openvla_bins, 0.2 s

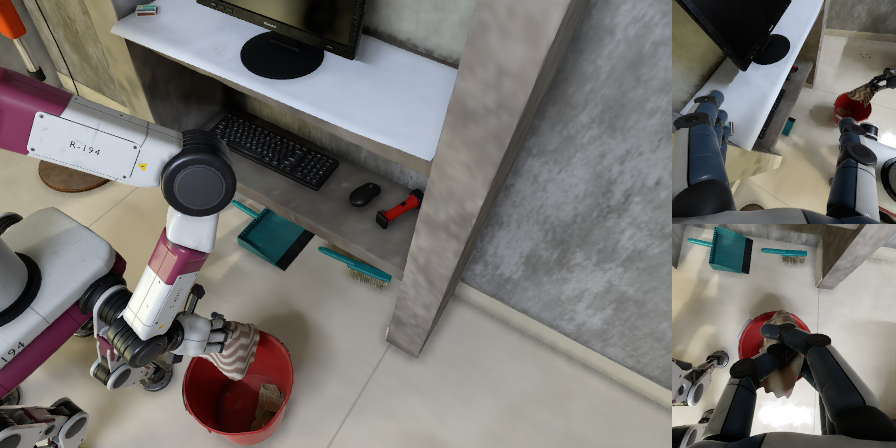R -250 219 1001, 33 13 94, 90 25 -35, 0, tips 0 6 141, 23 -15 138, 0 20 151, -23 3 141. L -550 -489 886, 78 38 49, -18 89 -41, 126, tips 0 76 145, 23 -74 147, 0 -74 147, -23 -74 147. Camera 1083, 3 -61 -79

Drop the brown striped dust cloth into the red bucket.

126 137 137 126 128 128 0 128 128 128 128 128 128 128 128 128 128 128 128 128 136 139 126 128 128 255 128 128 128 128 128 128 128 128 128 128 128 128
